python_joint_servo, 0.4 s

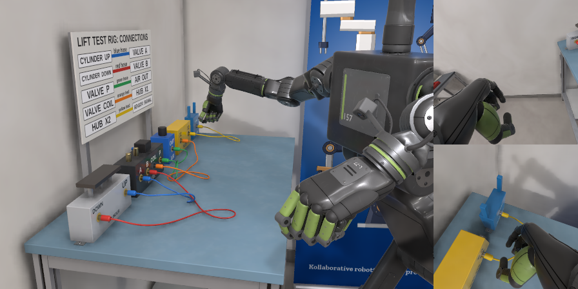R joints -27 69 51 63 51 -80 90, 266 -800 92, 51 12 -85, -48 -78 -40, 12, tips 17 28 107, 17 66 108, 6 43 74, -10 40 66, -21 39 60. L joints 59 93 -55 124 76 -50 42, 435 343 201, 13 -20 -97, -99 0 -14, 12, tips 17 -28 106, 17 -66 108, 7 -44 74, -10 -40 66, -21 -39 60. Torso joints 450. Base. Camera 704 769 487, -29 -91 -29, -95 31 0
right.servo_j([-0.468, 1.198, 0.890, 1.107, 0.892, -1.395, 1.572])
right.gripper.move(0.012)
right.move_thumb(0.017, 0.028, 0.107)
right.move_index(0.017, 0.066, 0.108)
right.move_middle(0.006, 0.043, 0.074)
right.move_ring(-0.010, 0.040, 0.066)
right.move_little(-0.021, 0.039, 0.060)
left.servo_j([1.031, 1.618, -0.954, 2.169, 1.320, -0.867, 0.729])
left.gripper.move(0.012)
left.move_thumb(0.017, -0.028, 0.106)
left.move_index(0.017, -0.066, 0.108)
left.move_middle(0.007, -0.044, 0.074)
left.move_ring(-0.010, -0.040, 0.066)
left.move_little(-0.021, -0.039, 0.060)
torso.move(0.450)
base.move(0.000, 0.000, 0.000)

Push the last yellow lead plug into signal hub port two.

right.servo_j([-0.573, 1.091, 1.051, 1.425, 0.817, -1.536, 1.528])
right.gripper.move(0.033)
right.move_thumb(0.016, 0.013, 0.109)
right.move_index(0.015, 0.080, 0.110)
right.move_middle(0.006, 0.044, 0.074)
right.move_ring(-0.010, 0.040, 0.065)
right.move_little(-0.021, 0.039, 0.059)
left.move_thumb(0.017, -0.027, 0.106)
left.move_middle(0.006, -0.044, 0.073)
left.move_little(-0.021, -0.039, 0.059)
